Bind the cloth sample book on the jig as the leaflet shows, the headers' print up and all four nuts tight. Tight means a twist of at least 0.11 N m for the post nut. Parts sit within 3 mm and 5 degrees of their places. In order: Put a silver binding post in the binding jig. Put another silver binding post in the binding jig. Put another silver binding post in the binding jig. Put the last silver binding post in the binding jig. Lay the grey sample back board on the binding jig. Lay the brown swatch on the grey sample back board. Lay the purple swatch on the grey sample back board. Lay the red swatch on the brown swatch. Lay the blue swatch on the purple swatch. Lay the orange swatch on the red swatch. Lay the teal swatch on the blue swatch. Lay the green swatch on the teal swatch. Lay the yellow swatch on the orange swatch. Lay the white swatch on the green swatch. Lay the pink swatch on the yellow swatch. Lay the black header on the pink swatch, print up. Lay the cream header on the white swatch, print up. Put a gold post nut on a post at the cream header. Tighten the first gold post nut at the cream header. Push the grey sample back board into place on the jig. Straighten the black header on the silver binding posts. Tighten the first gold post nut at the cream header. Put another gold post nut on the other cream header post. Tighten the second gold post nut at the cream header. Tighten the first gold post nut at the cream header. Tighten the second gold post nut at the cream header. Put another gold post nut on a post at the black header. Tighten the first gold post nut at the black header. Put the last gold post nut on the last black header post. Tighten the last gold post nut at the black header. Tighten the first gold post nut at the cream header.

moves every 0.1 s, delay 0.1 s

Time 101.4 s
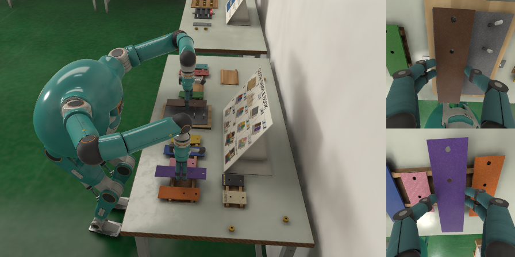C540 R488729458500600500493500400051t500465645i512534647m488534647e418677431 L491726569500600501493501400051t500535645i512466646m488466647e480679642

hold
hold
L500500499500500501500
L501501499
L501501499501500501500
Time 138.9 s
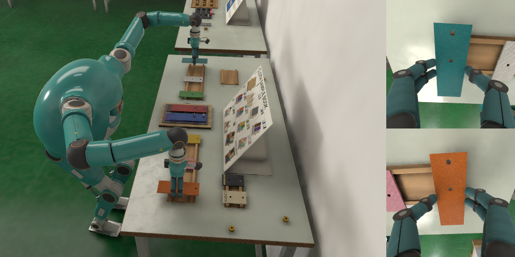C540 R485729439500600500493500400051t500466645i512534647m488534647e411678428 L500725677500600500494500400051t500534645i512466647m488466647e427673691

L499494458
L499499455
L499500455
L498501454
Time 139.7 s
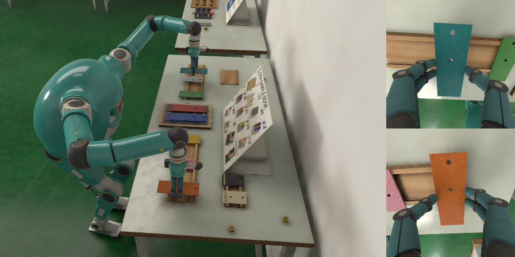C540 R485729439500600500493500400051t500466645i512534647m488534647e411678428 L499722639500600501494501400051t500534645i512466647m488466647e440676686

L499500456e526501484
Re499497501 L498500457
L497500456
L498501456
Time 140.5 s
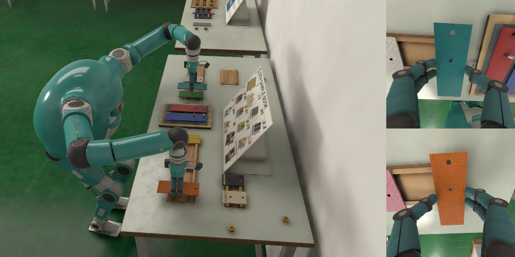C540 R485729439500600500493500400051t500466645i512534647m488534647e411677428 L497722599500600500494500400051t500534645i512466647m488466647e465679668

L498501455e523498465
L497501454e521497463
L496501454e519498462
L497502455
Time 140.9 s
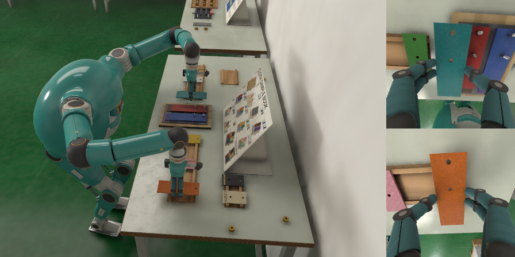C540 R485729439500600500493500400051t500466645i512534647m488534647e411677428 L495723579500600500494500400051t500534645i512466647m488466647e476678652

L499501456
L499500456
L499500459
L499503472
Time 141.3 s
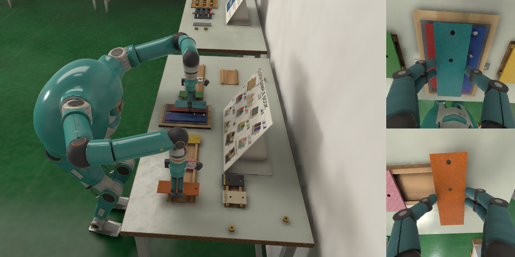C540 R485729439500600500493500400051t500466645i512534647m488534647e411677428 L495723559500600500494500400051t500534645i512466647m488466647e482678634

L500505485
L500505491
L500505493
L500503495
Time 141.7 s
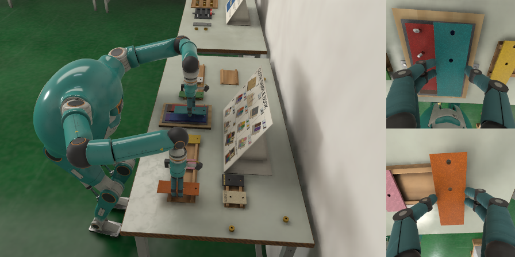C540 R485729439500600500493500400051t500466645i512534647m488534647e411677428 L495725552500600500494500400051t500534645i512466647m488466647e484679625

hold
hold
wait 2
L500501499
L500502499
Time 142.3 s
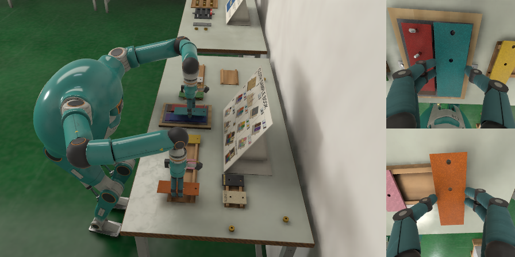C540 R485729439500600500493500400051t500466645i512534647m488534647e411677428 L495726551500600500494500400051t500534645i512466647m488466647e484680624

hold
L500501500
L500502500
hold
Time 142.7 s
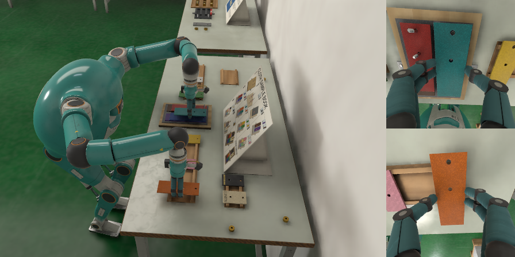C540 R485729439500600500493500400051t500466645i512534647m488534647e411677428 L495726551500600500494500400051t500534645i512466647m488466647e484680624

L500502500
L500502499
hold
hold
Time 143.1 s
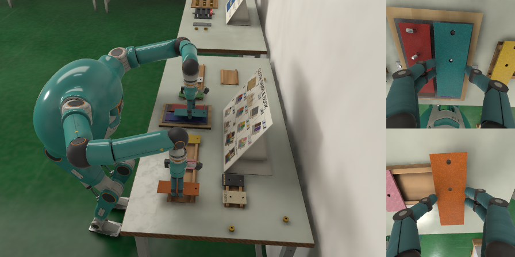C540 R485729439500600500493500400051t500466645i512534647m488534647e411677428 L495727551500600500494500400051t500534645i512466647m488466647e484680624

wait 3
L500501501
L500503501
L500505501
L500506500
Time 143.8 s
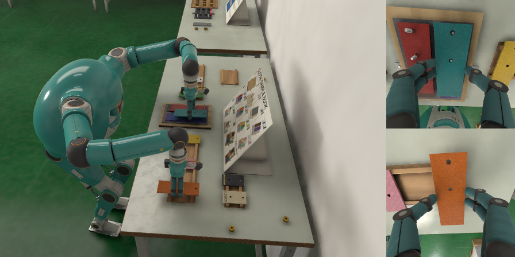C540 R485729439500600500493500400051t500466645i512534647m488534647e411677428 L495728551500600500494500400051t500534645i512466647m488466647e484681624

L500506500
L499506500
L499504500
L500503500
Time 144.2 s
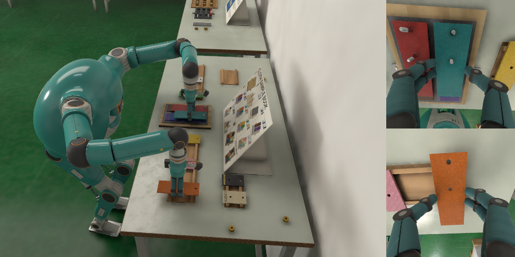C540 R485729439500600500493500400051t500466645i512534647m488534647e411677428 L494731551500600500494500400051t500534645i512466647m488466647e484682625

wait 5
Lt500494499i500505499m500505499
Lt500499500i500501500m500501500
Lt500502500i500498500m500498500
Lt500503500i500497500m500497500
Lt500503500i500496500m500496500
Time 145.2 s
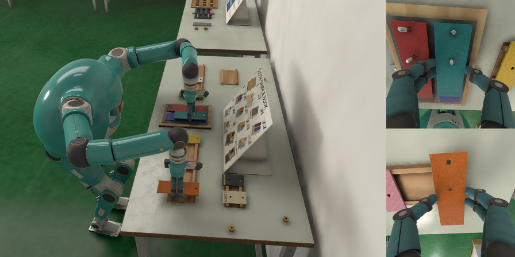C540 R485729439500600500493500400051t500466645i512534647m488534647e411677428 L494731551500600500494500400054t500536645i512465647m488465647e485683625

Lt500503500
hold
hold
Lt500501500
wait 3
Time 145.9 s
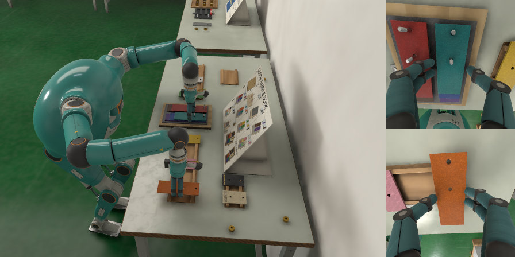C540 R485729439500600500493500400051t500466645i512534647m488534647e411677428 L494731551500600500494500400061t500540645i512461647m488462647e485683625

L500492501
L500483501
L500480500
L499482502t500501500i500499500m500498500
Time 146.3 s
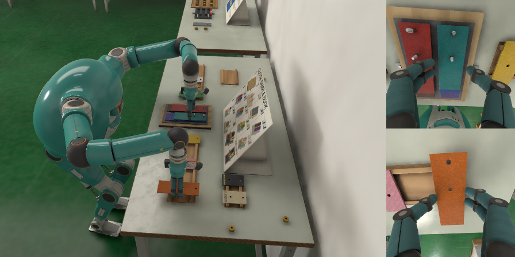C540 R485729439500600500493500400051t500466645i512534647m488534647e411677428 L495727551500600500494500400061t500540645i512461647m488462647e484681625

L500487516
L501492531t500502500i500498500m500498500e494494529
L501496538i500498500e492496535
R500497502 L501497540e490498536
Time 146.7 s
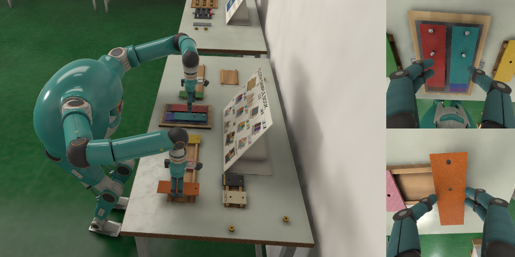C540 R485729439500600500493500400051t500466645i512534647m488534647e411677428 L495721560500600500494500400064t500541645i512460647m488460647e483678631

R501486512 L500503541
R501475525t500510498i500490497m500491498 L501508542
R502481537 L501510545
R504494543 L500510546
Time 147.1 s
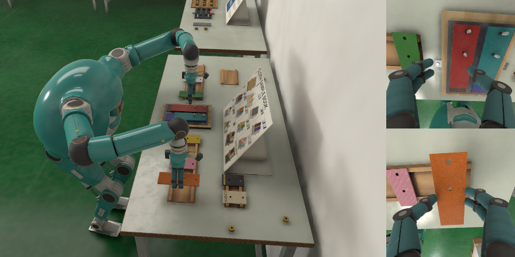C540 R485722447500600500493500400051t500465645i512534646m488534646e413676429 L495723579500600499494499400065t500542645i512459647m488460647e477679648

R506501545 L500509545
R507501544 L500509543
R506501544 L500510532
R504500544 L500510520
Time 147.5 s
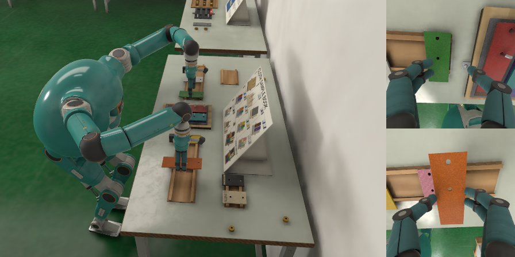C540 R488722466500600500493500400051t500465645i512533646m488533646e421675433 L495728598500600499494499400065t500542645i512459647m488460647e468681665

R503500544e520495515 L501509514e491499510
R503500545 L501509512e492498508
R503501545 L501505508
R503501545
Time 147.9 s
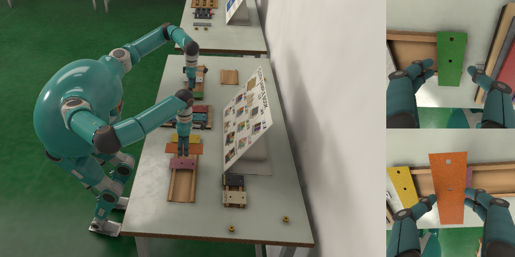C540 R489722486500600500493500400051t500465645i512533646m488533646e430673440 L495731604500600500494500400065t500542645i512459647m488460647e463681671

R503501543
R502500543
R503500543
R504500545
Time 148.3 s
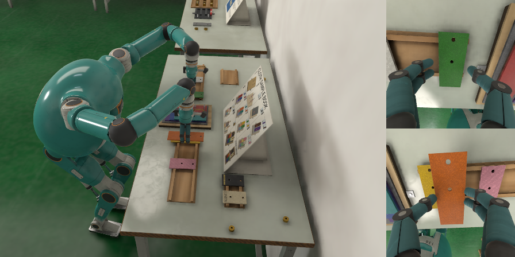C540 R490722506500600500493500400051t500465645i512533646m488533646e440673449 L496732604500600500494500400065t500542645i512459647m488460647e462681671

R504500545e521495531
R503500545
R503500545
R503501546
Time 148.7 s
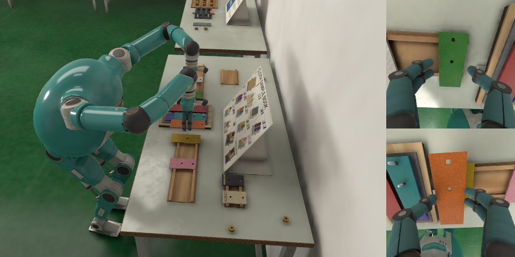C540 R492722526499600500493500400051t500465645i512533646m488533646e450671462 L496731604500600500494500400065t500542645i512459647m488460647e463680671

R504500545
R504500545
R503500545e510497539
R503500545e508496542
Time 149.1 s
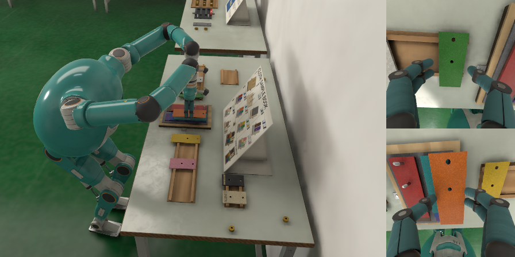C540 R494723546499600500493500400051t500465645i512533646m488533646e457672479 L496732604500600500494500400065t500542645i512459647m488460647e463680671

R504500545
R503501542
R502503529 L500500500
R501505514
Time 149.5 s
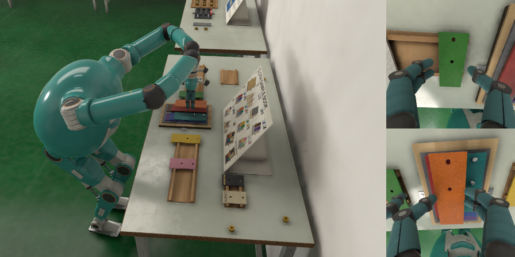C540 R495723565499600500493500400051t500465645i512533646m488533646e460671498 L496731604500600500494500400065t500542645i512459647m488460647e463681671

R502506507
R502506506
hold
R500501501
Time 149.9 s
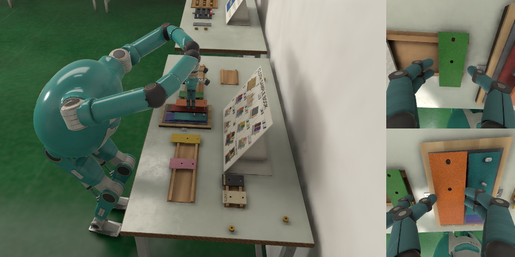C540 R496725568499600500493500400051t500465645i512533646m488533646e461673503 L496732604500600500494500400065t500542645i512459647m488460647e463681671

hold
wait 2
R500502500
R500504500500500501500
R500503500500500502500
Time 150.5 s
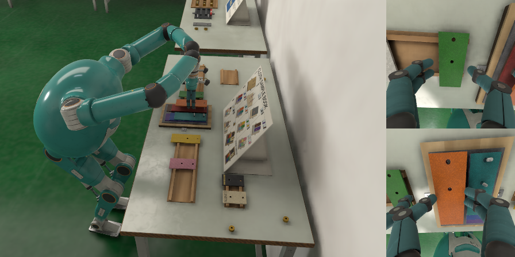C540 R496726568500600500493500400051t500465645i512533646m488533646e461673503 L496732604500600500494500400065t500542645i512459647m488460647e463681671

hold
R500501500
R500502500
R500502500
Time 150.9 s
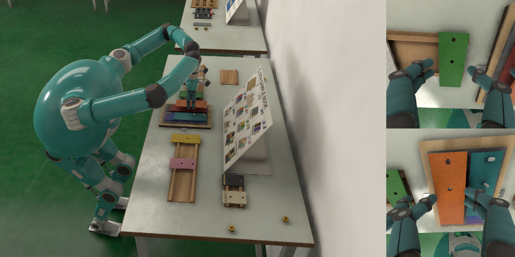C540 R496727568498600500493500400051t500465645i512533646m488533646e461674503 L496732604500600500494500400065t500542645i512459647m488460647e463681671

R500502500
hold
hold
hold
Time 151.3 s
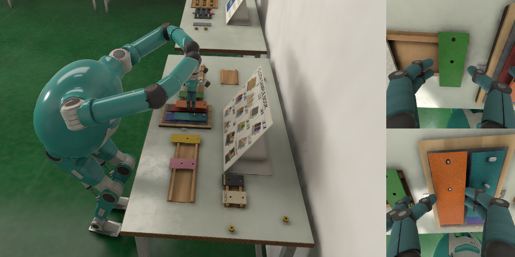C540 R496728568498600500493500400051t500465645i512533646m488533646e461674503 L496732604500600500494500400065t500542645i512459647m488460647e463681671

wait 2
R500503500
R500506500t500511498i500492499
R500507500
R500506500
hold
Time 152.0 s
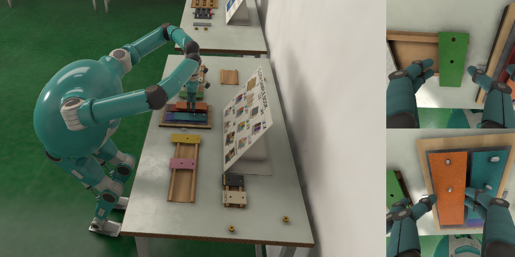C540 R496730568498600500493500400051t500465645i512533646m488533646e461675503 L496732604500600500494500400065t500542645i512459647m488460647e463681671

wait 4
R500500500t500506499i500496499m500496499
Rt500499500i500499500m500499500
Rt500498500i500502500m500501500
Rt500497500i500503500m500503500
Rt500497500i500504500m500504500
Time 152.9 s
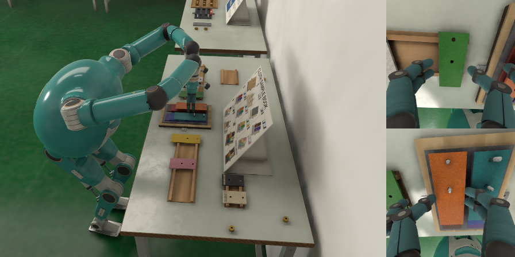C540 R496730568498600500493500400054t500463645i512534646m488534646e461676503 L496732604500600500494500400065t500542645i512459647m488460647e463681671

hold
Rm500503500
hold
hold
hold
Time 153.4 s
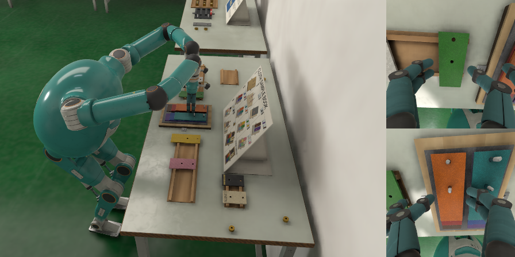C540 R496730568498600500493500400061t500460645i512538646m488539646e461676503 L496732604500600500494500400065t500542645i512459647m488460647e463681671

Ri500501500
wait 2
R500493500
R499486500
R499483500
R500484497t500499500i500502500m500501500
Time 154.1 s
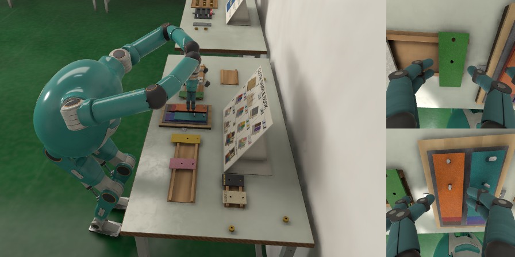C540 R496726568498600500493500400061t500460645i512538646m488539646e461674503 L496732604500600500494500400065t500542645i512459647m488460647e463681671

R499489483e497491483
R498494467t500498500m500502500e497492468
R496496461
R495498461
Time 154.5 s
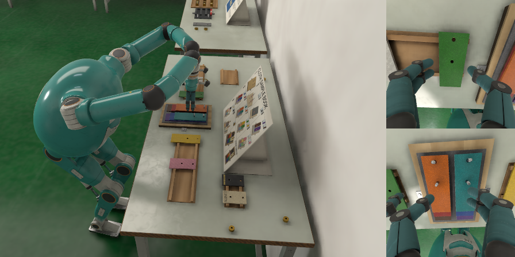C540 R495722559498600500493500400064t500459645i512540646m488540646e460671496 L496731604500600500494500400065t500542645i512459647m488460647e462681671

R494502459
R494507456
R495510455499500499500
R496510455e485503461
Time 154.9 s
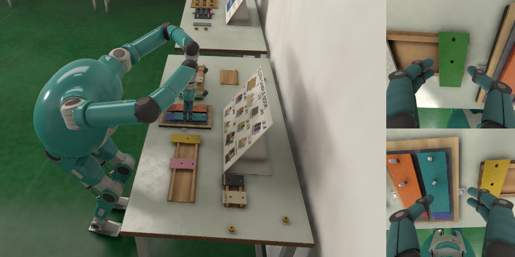C540 R492724540499600500493500400065t500458645i512540646m488540646e457672478 L496732604500600500494500400065t500542645i512459647m488460647e462681671

R496510455e483503462
R495510458500500500500
R497510469
R499510481
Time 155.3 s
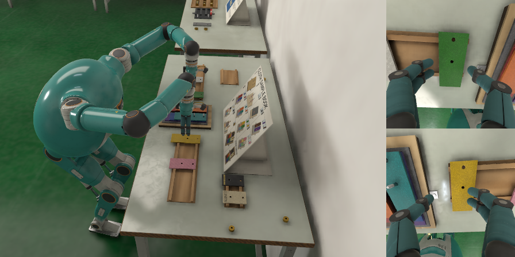C540 R490728521500600500493500400065t500458645i512540646m488540646e449674461 L496731604500600500494500400065t500542645i512459647m488460647e462681671

R499509487
R498509488
R499506492
hold
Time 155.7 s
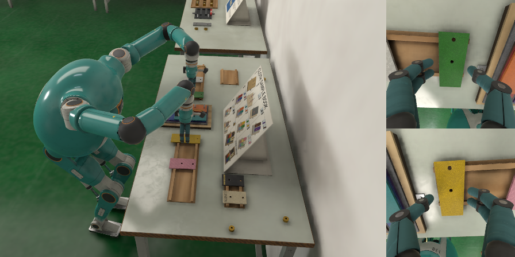C540 R490732515500600500493500400065t500458645i512540646m488540646e446676455 L496732604500600500494500400065t500542645i512459647m488460647e462681671

hold
hold
hold
hold
R500502501 L500503499
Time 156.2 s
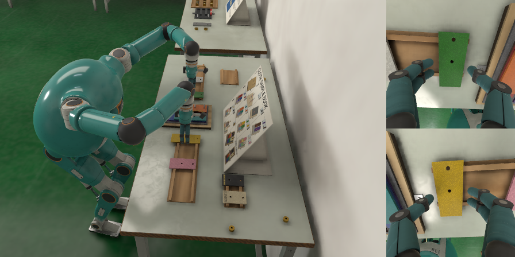C540 R490732515500600500493500400065t500458645i512540646m488540646e446677455 L496732604500600500494500400065t500542645i512459647m488460647e462681671

R500504502 L500505499
R500505501 L500506499
R500504500 L501506500
R500504499 L501506500
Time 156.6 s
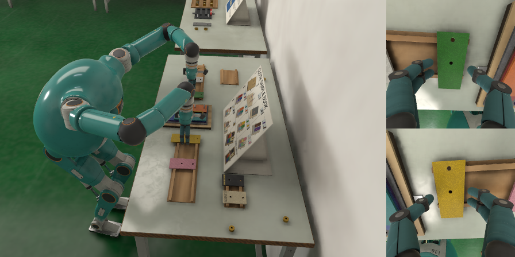C540 R490734515500600500493500400065t500458645i512540646m488540646e446677455 L496734604500600500494500400065t500542645i512459647m488460647e463681671

R500504500 L500505500
R500504500 L500505500
R500504500 L500505501
R500503500
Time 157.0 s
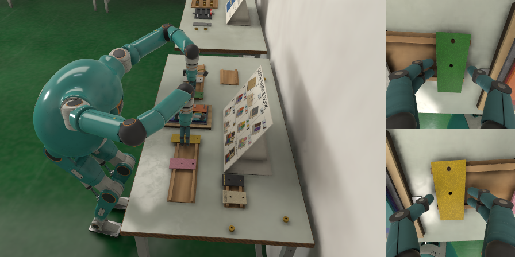C540 R490736515500600500493500400065t500458645i512540646m488540646e447678455 L496736604500600500494500400065t500542645i512459647m488460647e463682671

L500501500
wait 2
Rt500504500i500496500m500496500 Lt500496500i500504500m500504500
Rt500505500i500495500m500495500 Lt500495500i500505500m500505500
Rt500505500 Lt500495500i500505500
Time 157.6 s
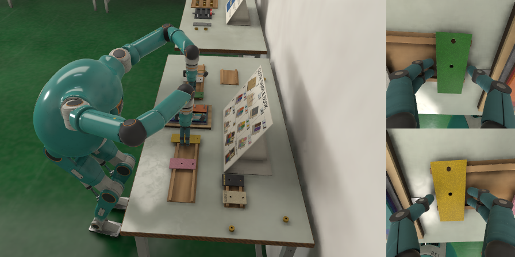C540 R490736515500600500493500400062t500460645i512539646m488539646e447678455 L496737604500600500494500400062t500540645i512461647m488460647e463682671

Rt500505500i500495500m500495500 Lt500495500i500505500m500505500
Rt500502500i500499500m500499500 Lt500499500i500501500m500501500
Rt500505499i500496500m500496500 Lt500495499i500504499m500504499
Rt500509498i500493499m500493499 Lt500491499i500507499m500507499
Rt500511498i500492499m500492499 Lt500488498i500509499m500509499
hold
Rt500511498i500491499m500491499 Lt500488498i500510499m500509499
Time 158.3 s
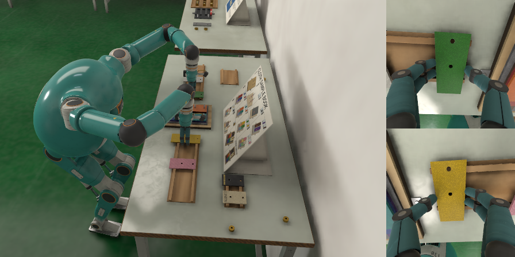C540 R490736515500600500493500400052t500465645i512534646m488534646e447678455 L496737604500600500494500400052t500534645i512466646m488466646e463682671

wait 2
R500498500 L500498500
R500495500 L500496500
R500494500 L500494500
R500493500 L500493500
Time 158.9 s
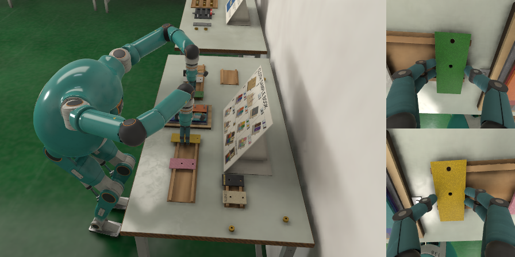C540 R490735515500600500493500400051t500465645i512534646m488534646e447678455 L496736604500600500494500400051t500534645i512466647m488466647e463682671

R500487500 L500487500
R501479502 L500482500
R502473512 L499486500
R503472524e509483522 L499495500
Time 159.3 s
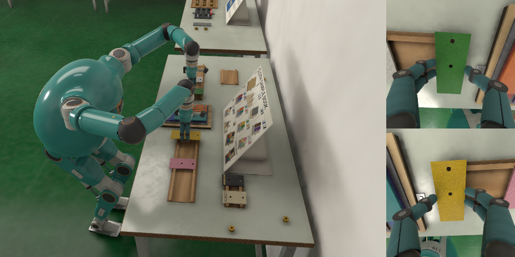C540 R490729516500600500493500400051t500465645i512534646m488534646e446676455 L496730604500600500494500400051t500534645i512466647m488466647e463681671

R504482533
R505495538
R506502539
R508502539500500500500
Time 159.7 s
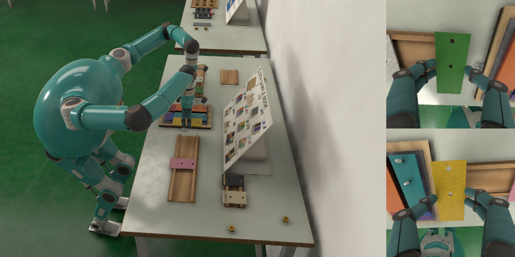C540 R492722529499600500493500400051t500465645i512534646m488534646e452671467 L496729604500600500494500400051t500534645i512466647m488466647e463680671

R508501539
R507501539
R506501539500500500500e508498537
R506501540e506498538
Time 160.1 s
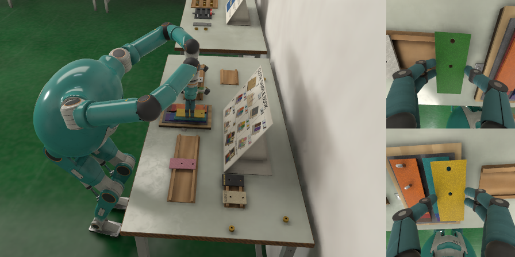C540 R495722546499600500493500400051t500465645i512534646m488534646e458672482 L496729604500600500494500400051t500534645i512466647m488466647e463680671

R506501539e505500538
R505500536
R504503525
R503505513
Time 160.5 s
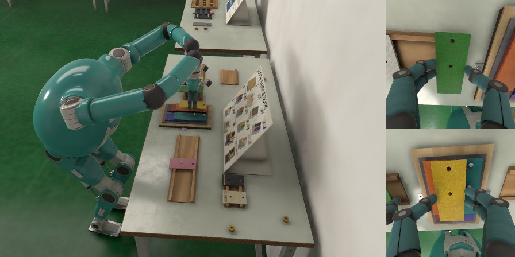C540 R498723563499600499493499400051t500465645i512534646m488534646e460671500 L496729604500600500494500400051t500534645i512466647m488466647e463680671

R502506507
R501506506
R500504504
hold
